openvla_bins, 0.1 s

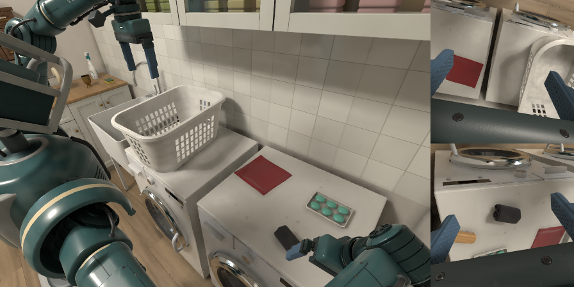R 217 274 462, -19 59 79, -86 -49 16, 110. L -201 -204 593, 7 81 58, -72 -36 60, 110. Camera 1614, -7 -81 -58

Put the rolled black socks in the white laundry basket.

131 132 147 129 119 117 255 128 128 128 128 128 128 255
